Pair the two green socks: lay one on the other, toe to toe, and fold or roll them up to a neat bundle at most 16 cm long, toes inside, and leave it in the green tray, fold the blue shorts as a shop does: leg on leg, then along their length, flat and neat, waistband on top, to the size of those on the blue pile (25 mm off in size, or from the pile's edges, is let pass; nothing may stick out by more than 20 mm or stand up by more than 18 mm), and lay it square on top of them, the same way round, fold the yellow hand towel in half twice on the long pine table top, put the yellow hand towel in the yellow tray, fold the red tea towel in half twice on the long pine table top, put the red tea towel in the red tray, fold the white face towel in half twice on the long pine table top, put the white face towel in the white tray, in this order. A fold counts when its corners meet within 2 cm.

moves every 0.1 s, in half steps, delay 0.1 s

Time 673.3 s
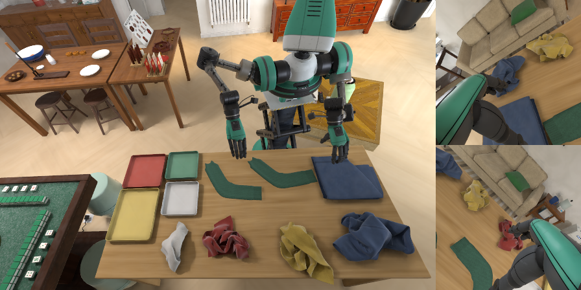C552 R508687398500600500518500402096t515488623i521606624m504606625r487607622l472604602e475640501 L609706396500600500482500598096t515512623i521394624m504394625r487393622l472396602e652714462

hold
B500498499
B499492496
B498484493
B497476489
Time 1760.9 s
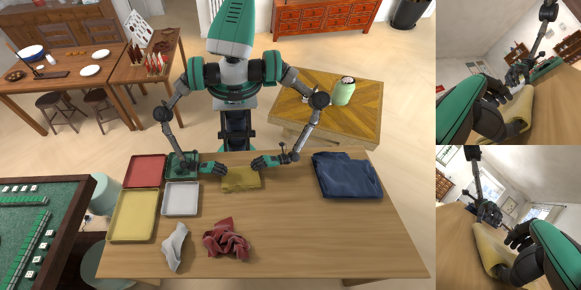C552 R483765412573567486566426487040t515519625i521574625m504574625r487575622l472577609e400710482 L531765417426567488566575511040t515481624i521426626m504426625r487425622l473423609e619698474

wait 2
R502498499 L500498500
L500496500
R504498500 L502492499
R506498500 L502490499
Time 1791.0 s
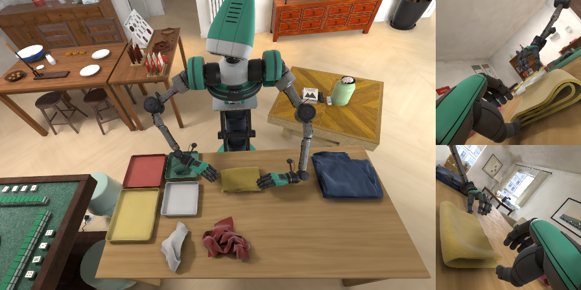C552 R470754398551581469569441459037t515521624i521572625m504573626r487573622l472575609e390697487 L536766389422562488561579510040t515481624i521426626m504426626r488425621l472423609e598705458

L492496501
L496494500
L498492501
L496490501
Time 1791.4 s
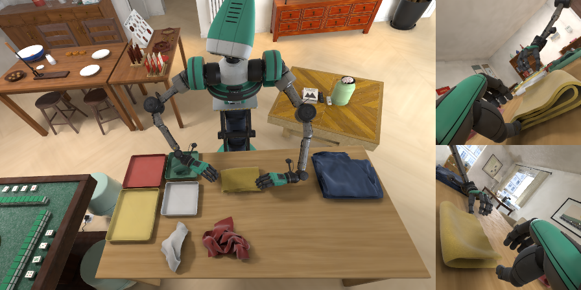C552 R470754398551581469569441459037t515521624i521572625m504573626r487573622l472575609e390697487 L535765389422562487561579510040t515481624i521426626m504426626r488425621l472423609e599705458

L496492501
L496492500
L496492500
L496494500
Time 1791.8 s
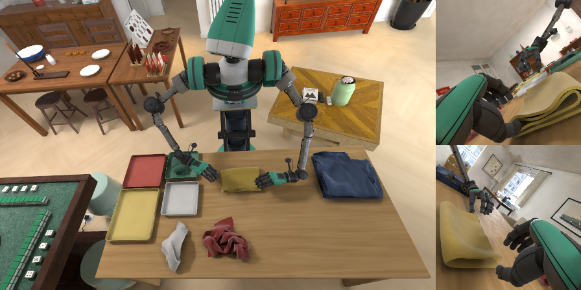C552 R470754398551581469569441459037t515521624i521572625m504573626r487573622l472575609e390697487 L534763389422562487561579510040t515481624i521426626m504426626r488425621l472423609e600704459

L496494500
L494496500
L496496500
hold
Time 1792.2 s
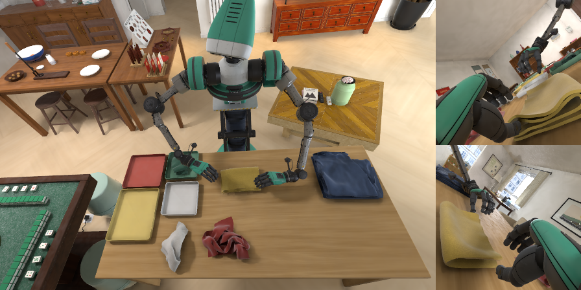C552 R470754398551581469569441459037t515521624i521572625m504573626r487573622l472575609e390697487 L533762389422562487561579510040t515481624i521426626m504426626r488425621l472423609e601703459

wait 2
Lt500494500i500505500m500506500r500504500l500506500
L501500502501500502500
L501502502i500505500r500504500l500506500
L503504501t500496500i500506500m500506500r500504500l500505500
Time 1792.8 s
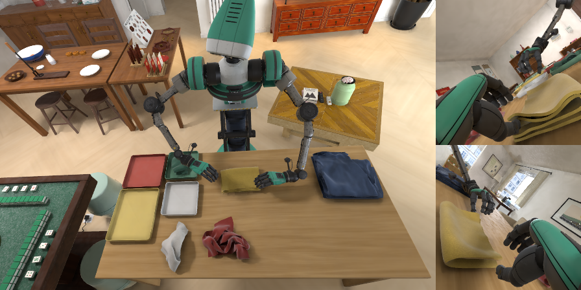C552 R470754398551581469569441459037t515521624i521572625m504573626r487573622l472575609e390697487 L533762389422562488561579510033t515477624i521429626m504430626r488428621l472427609e601704459

L504504500499500503500t500496500i500506500m500506500r500504500l500505500
L505504502t500496500i500506500m500506500r500504500l500505500
L505504502t500496500i500506500m500506500r500504500l500505500
L507504502501500502500t500496500i500506500m500506500r500504500l500505500
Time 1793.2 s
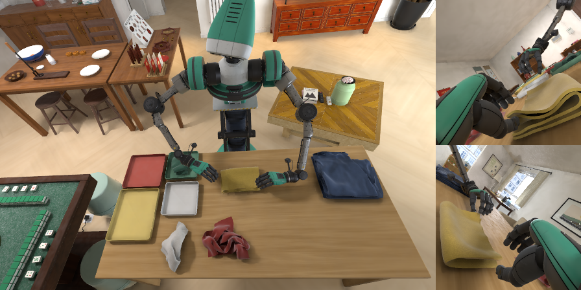C552 R470754398551581469569441459037t515521624i521572625m504573626r487573622l472575609e390697487 L534763389421560487560580509022t515472624i521436626m504437626r488433621l472433609e600705459

L507506502t500496500i500506500m500506500r500504500l500505500
L505506502499500503500t500496500i500506500m500506500r500504500l501505500
L504504500t499495500i500506500m500506500r500504500l501505500
L504502500t499495500i500506500m500506500r500504500l500505500
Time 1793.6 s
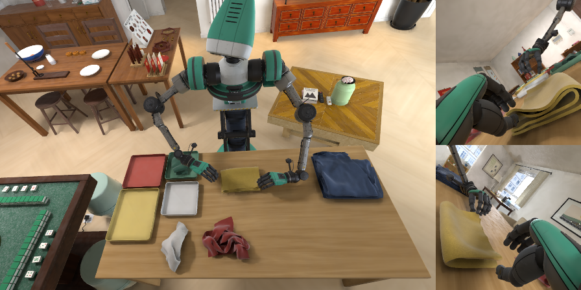C552 R470754398551581469569441459037t515521624i521572625m504573626r487573622l472575609e390697487 L535764389420559487558581509010t516468624i521443626m504444626r488438621l472439609e599706459

L504502500t500495500i500507499m500506499r500504500l500504500
Lt500495500i500507499m500506500r500504500l500505500
Lt500494499m500505499r500504500l500505500
Lt500496499i499503499m500502499r500505500l500506500
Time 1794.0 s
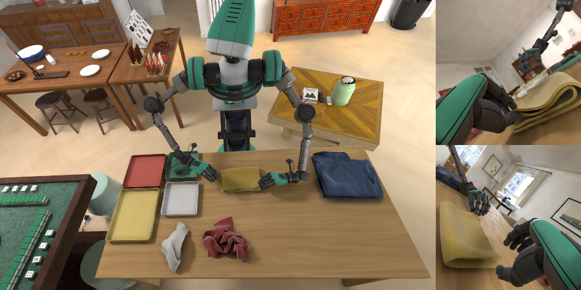C552 R470754398551581469569441459037t515521624i521572625m504573626r487573622l472575609e390697487 L536765389420559487558581509002t515465625i522448626m504449626r488442621l472445609e598706459

Lt501489497i499506498m500504498r500510500
Lt501483495i499509497m500505497r500508500
Lt502480494i499511496m501507497
hold
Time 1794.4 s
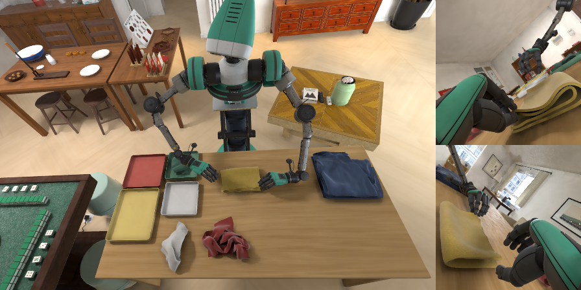C552 R470754398551581469569441459037t515521624i521572625m504573626r487573622l472575609e390697487 L536765389420559487558581509001t515465625i522449626m504450627r487451622l472451609e598706459

hold
hold
L500498500t501481493
L500494500
L500492500
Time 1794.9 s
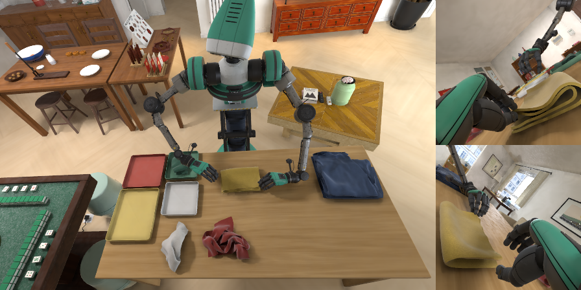C552 R470754398551581469569441459037t515521624i521572625m504573626r487573622l472575609e390697487 L536765389420559487558581509000t515464625i522449626m505450627r488453621l472451609e598706459

L500492500
L500492500
L501492502
L501492502
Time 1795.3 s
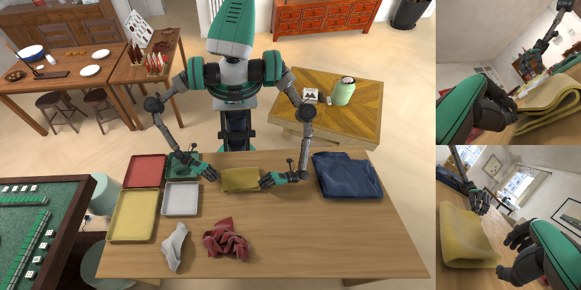C552 R470754398551581469569441459037t515521624i521572625m504573626r487573622l472575609e390697487 L536763389420559487558581509000t515464625i522449626m505451627r488453621l472451609e600705459

hold
L500496500
L499498498
hold
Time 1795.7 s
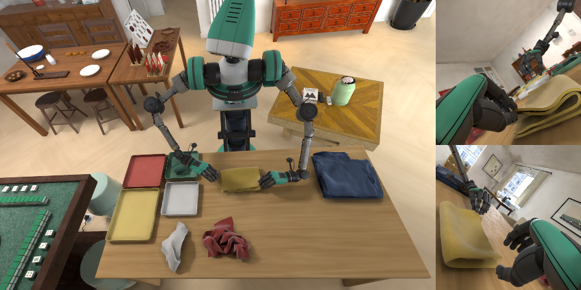C552 R470754398551581469569441459037t515521624i521572625m504573626r487573622l472575609e390697487 L536762389420559487558581509000t515464625i522449626m505451627r488453621l472451609e601705459

L499500496
L498500494
L498498494
L498498494
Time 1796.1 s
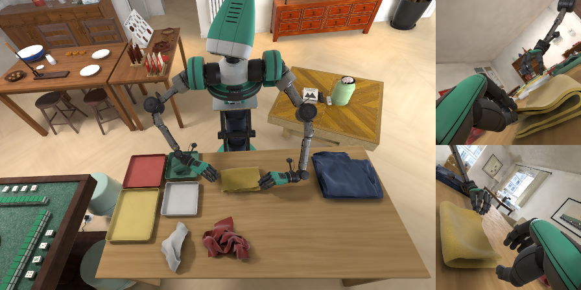C552 R470754398551581469569441459037t515521624i521572625m504573626r487573622l472575609e390697487 L535762388420559487558581509000t515464625i522449626m505451627r488453621l472451609e600705459

hold
L499500498
hold
hold
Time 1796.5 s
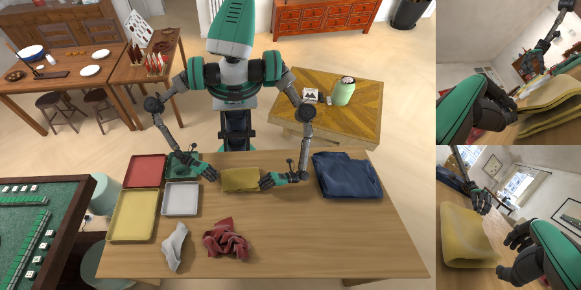C552 R470754398551581469569441459037t515521624i521572625m504573626r487573622l472575609e390697487 L535762387420559487558581509000t515464625i522449626m505451627r488453621l472451609e599705458

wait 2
L501500502
L501500504
L502500506
L502498506
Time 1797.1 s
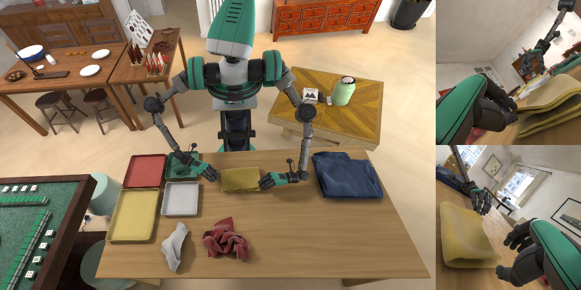C552 R470754398551581469569441459037t515521624i521572625m504573626r487573622l472575609e390697487 L535762388420559487558581509000t515464625i522449626m505451627r488453621l472451609e599705458

L500498506
L500500506
L503500507
L502500506
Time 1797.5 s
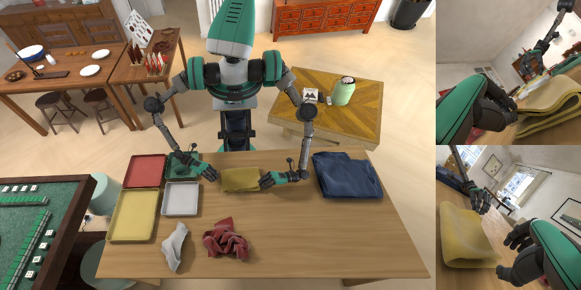C552 R470754398551581469569441459037t515521624i521572625m504573626r487573622l472575609e390697487 L535762389420559487558581509000t515464625i522449626m505451627r488453621l472451609e600705459

L501498504
L500498504
hold
hold
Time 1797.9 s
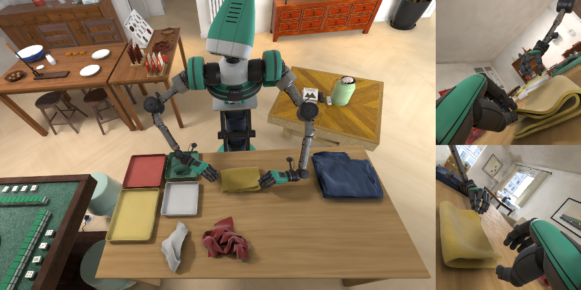C552 R470754398551581469569441459037t515521624i521572625m504573626r487573622l472575609e390697487 L536762390420559487558581509000t515464625i522449626m505451627r488453621l472451609e602704460

hold
Lt501484495i498509497m500504497r500498501l500498500
L500498500501500502500t500495497i499498499m499494498r499491501l498492501
Lt500507499i499486501m499489498r499479502l499482501
L497496499t500511499i500486500m500485500r500484500l500481500
L497494499499500503500t500513500i500481499m500484500
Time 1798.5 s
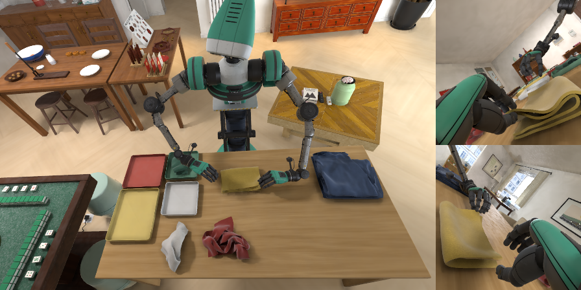C552 R470754398551581469569441459037t515521624i521572625m504573626r487573622l472575609e390697487 L536762390420558487558581510008t515466624i521443627m504443625r487440623l471439610e602705460

L497492499t500508500i500490498m500489500r501494499l501493499
L498494501499500503500t500503500i500495499m500495500r500495499l501497500
L497494499
L498494501501500502500
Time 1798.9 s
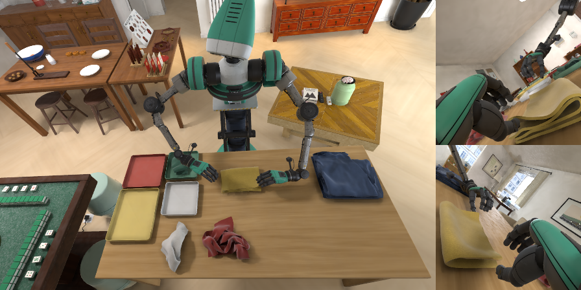C552 R470754398551581469569441459037t515521624i521572625m504573626r487573622l472575609e390697487 L535760390419557487556582509031t515476624i521430625m504430625r488431622l472429609e602705460

L498494501t500499500
hold
L500498500
hold
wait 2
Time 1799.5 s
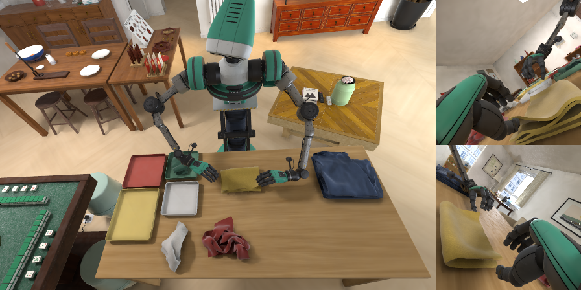C552 R470754398551581469569441459037t515521624i521572625m504573626r487573622l472575609e390697487 L535759390418556487556583509030t515476624i521430625m504430625r487430621l473428609e602704460

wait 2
Lt500495500i500504500m500505500r500505500l500505500
L500500500
L500502500i500504500m500505500l500505500
L500504500499500498500t500496500i500504500m500506500r500505500l500506500
L500504500t500497500i500504500m500505500r500505500l500506500
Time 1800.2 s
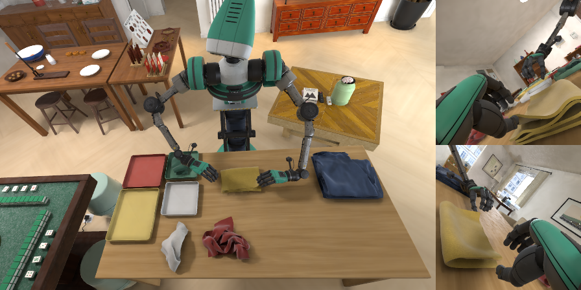C552 R470754398551581469569441459037t515521624i521572625m504573626r487573622l472575609e390697487 L535760390419556487556583509021t515471624i521434625m504436625r487435621l472434610e602704460

L501504502500500496500t500497500i500504500m500506500l500506500
L501506502t500496500i500504500m500506500r500505500l500506500
L500504500500500496500t500496500i500504500m500506500r500505500l500506500
L500504500500500496500t500496500i500504500m500506499r500505500l500506500
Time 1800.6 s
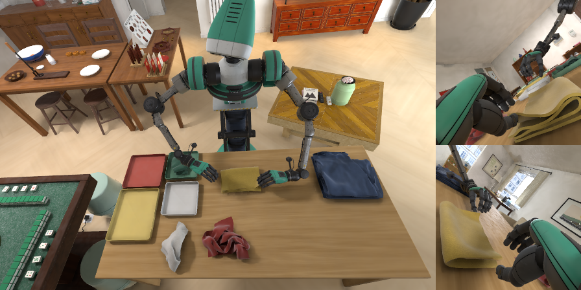C552 R470754398551581469569441459037t515521624i521572625m504573626r487573622l472575609e390697487 L535761390420559487558581509011t515467624i521439625m504443626r487441621l472441610e602704460

L500504500500500496500t500496500i500504500m500506499r500505500l500506500
Lt500496500i500504500m500505500r500505500l500506500
L501502502501500497500t500496500i500505500m500504500r500505500l500505499
L501502502t500495500i500505500m500505500r500505500
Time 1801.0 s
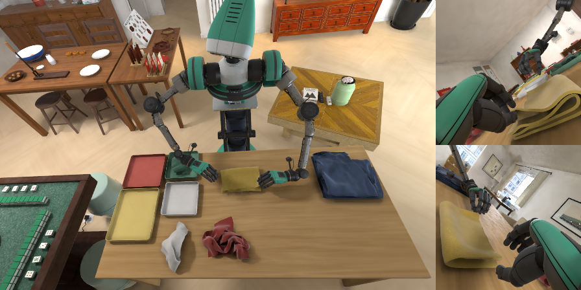C552 R470754398551581469569441459037t515521624i521572625m504573626r487573622l472575609e390697487 L535762390422561487560579510000t515462624i521444625m504450625r487447622l472449610e602704460

Lt500495500i500505500r500505500
Lt499495500i500505500
Lt499494500i500506499m500501500
hold
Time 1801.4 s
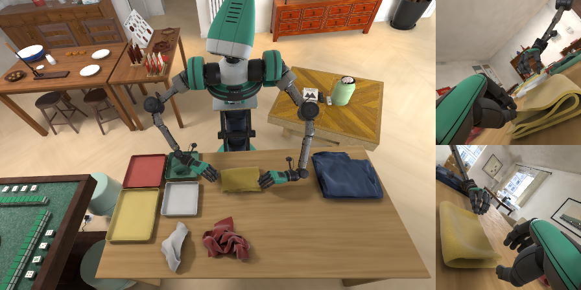C552 R470754398551581469569441459037t515521624i521572625m504573626r487573622l472575609e390697487 L535762390422561487561579510000t515459625i521448626m504453626r487452622l472451609e602704460

Lt500494498m500502499
L500500500t501486495i499508497m501504498
Lt502481493i498511496m501505497
hold
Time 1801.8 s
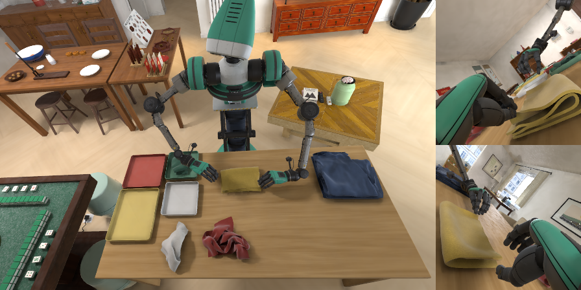C552 R470754398551581469569441459037t515521624i521572625m504573626r487573622l472575609e390697487 L535762390422561487561579510000t515457625i522449626m504453626r487453622l472451609e602704460

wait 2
L500500500
L499500498
L500500496
L500500494
L500500494
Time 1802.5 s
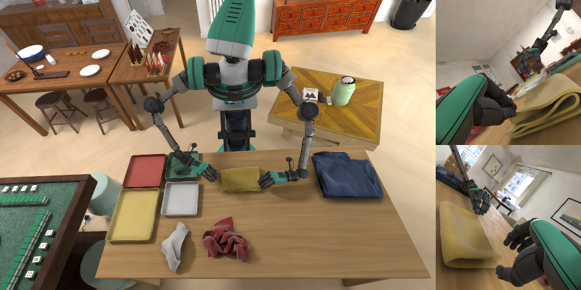C552 R470754398551581469569441459037t515521624i521572625m504573626r487573622l472575609e390697487 L535763390422561487560579510000t514456625i521449626m504453626r487453622l472451609e602704460

L500500494
L500500494
L500500496
L499500498
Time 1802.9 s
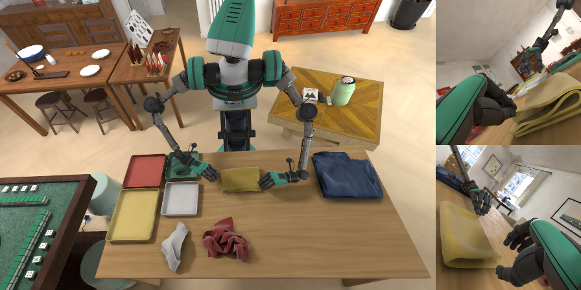C552 R470754398551581469569441459037t515521624i521572625m504573626r487573622l472575609e390697487 L535763388422561487560579510000t514456625i521449626m504453626r487453622l472451609e600704459

L499500498
L501500497
hold
L500500500
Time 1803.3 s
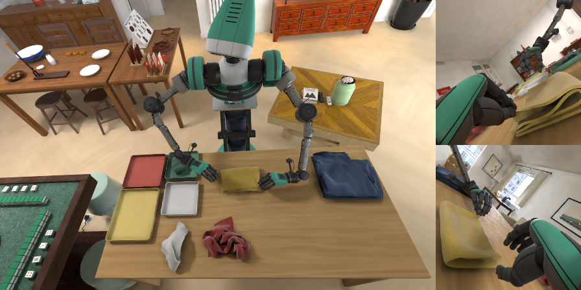C552 R470754398551581469569441459037t515521624i521572625m504573626r487573622l472575609e390697487 L535763388422561487561579510000t514456625i521449626m504453626r487453622l472451609e599705458

hold
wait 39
L501500497
hold
L503502497
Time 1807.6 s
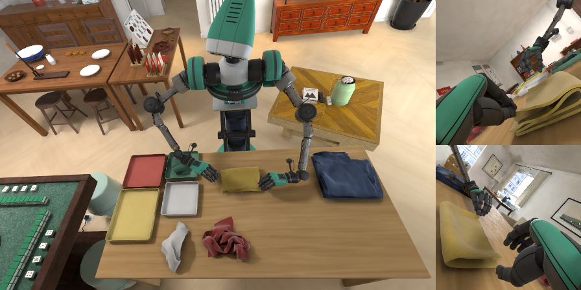C552 R470754398551581469569441459037t515521624i521572625m504573626r487573622l472575609e390697487 L535763387422561487560579510000t514456625i521449626m504453626r487453622l472451609e599705458

L505502496
L506502498
L506500498
L508498499
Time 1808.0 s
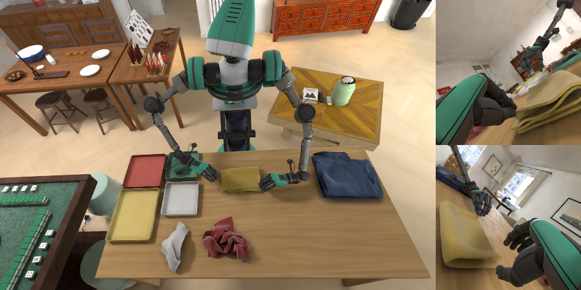C552 R470754398551581469569441459037t515521624i521572625m504573626r487573622l472575609e390697487 L536764387422561487560579510000t514456625i521449626m504453626r487453622l472451609e598705458

L509498501
L510496503
L511496502
L511494502
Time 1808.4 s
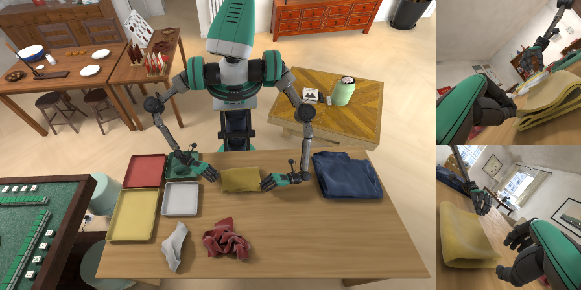C552 R470754398551581469569441459037t515521624i521572625m504573626r487573622l472575609e390697487 L538763387422561487560579510000t514456625i521449626m504453626r487453622l472451609e598705458

L511494502
L509496501
L504498500
Lt501500500i500501500m500497500r500497500l501496500
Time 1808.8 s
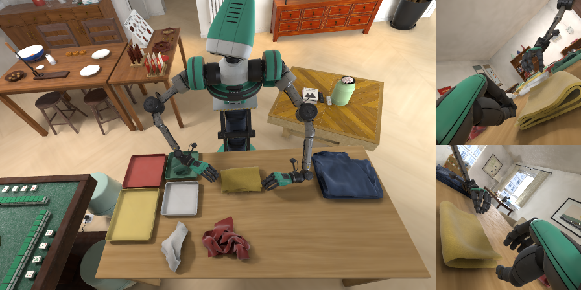C552 R470754398551581469569441459037t515521624i521572625m504573626r487573622l472575609e390697487 L540762387422561487561579510000t514456625i521449626m504453626r487453622l472451609e600704458

hold
Lr500497500
Lt500498499
Lt500496498i500503498m500500499
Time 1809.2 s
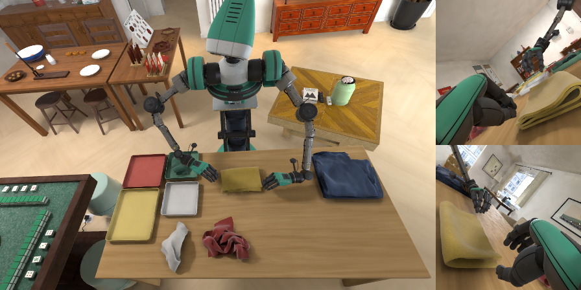C552 R470754398551581469569441459037t515521624i521572625m504573626r487573622l472575609e390697487 L540762387422561487561579510000t515458625i521448626m504450626r487450622l473447609e600704458

L501498502t500499499i500501499m500498500r500497500l499498501
L501500504t500508500i500491501m500491501r500490501l498491502
L504500505t500519500i501482500m499477502r500479501l499483501
L505502509t501522500i500480500m500483500r501484500l500481500
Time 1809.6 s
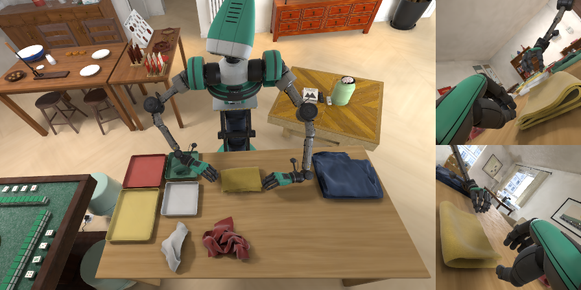C552 R470754398551581469569441459037t515521624i521572625m504573626r487573622l472575609e390697487 L540762388422561487561579510002t515461625i521444626m504445626r487444622l471442610e600704459

L506502511i500485499m500487499l501488499
L506502511m500493498r500493499l501491499
L505500509
L505500507m500497500e506492498
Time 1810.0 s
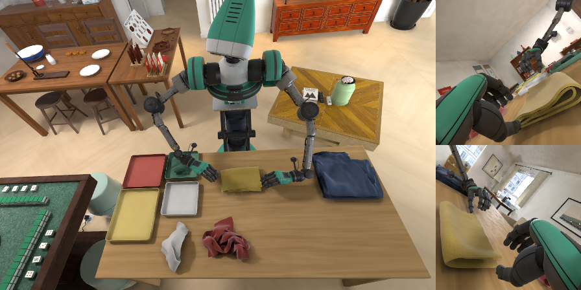C552 R470754398551581469569441459037t515521624i521572625m504573626r487573622l472575609e390697487 L542763390422561487561579510039t515480625i521426626m504427625r488428622l472425609e602704460

Le501492497
hold
hold
hold
L500502500
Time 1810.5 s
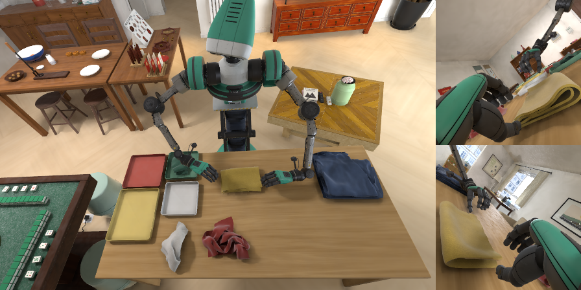C552 R470754398551581469569441459037t515521624i521572625m504573626r487573622l472575609e390697487 L542763390422561487560579510040t515481625i521426626m504425625r487425621l472423609e603703460

L497502499499500503500
L493506498498500507500
L490508497499500509500
L487510499498500511500
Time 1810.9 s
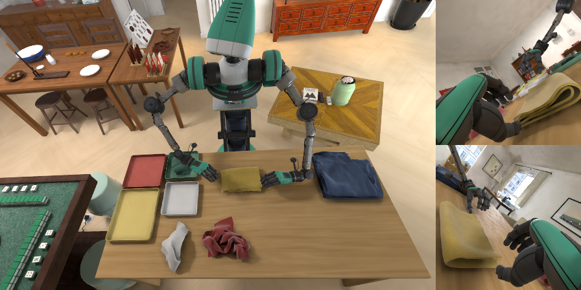C552 R470754398551581469569441459037t515521624i521572625m504573626r487573622l472575609e390697487 L541764390420559487558581509041t515481625i521426626m504425625r487425621l472423609e601704460

L487508499498500511500
L487508499498500507500
L489504498
L489500498
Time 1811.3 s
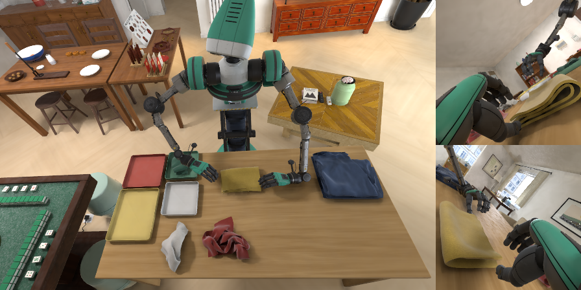C552 R470754398551581469569441459037t515521624i521572625m504573626r487573622l472575609e390697487 L538765389417553486553585508041t515481625i521426626m504425625r487425621l472423609e594709458

L489498500501500502500
L492498501
L492498501500500500500
hold
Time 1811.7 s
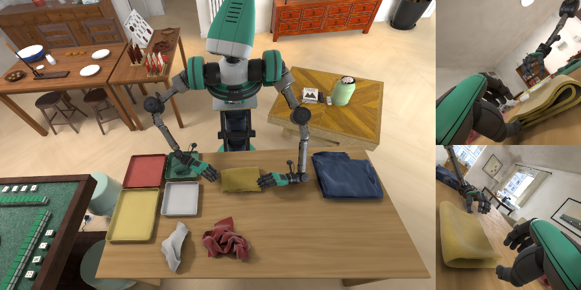C552 R470754398551581469569441459037t515521624i521572625m504573626r487573622l472575609e390697487 L536765389416553487552585509041t515481625i521426626m504425625r487425621l472423609e593709458

L498496501
L498492501
L498490501
L500490500
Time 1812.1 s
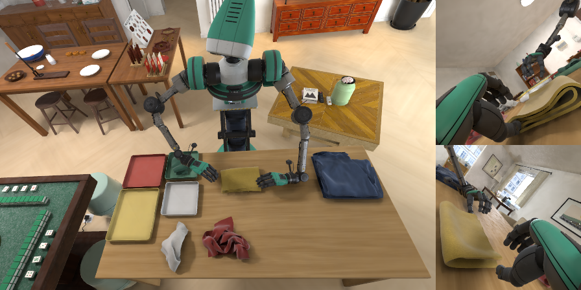C552 R470754398551581469569441459037t515521624i521572625m504573626r487573622l472575609e390697487 L535764389416553487552585508041t515481625i521426626m504425625r487425621l472423609e594709458

L497490499
L497490499499500503500
L496492501
L496494501500500504500
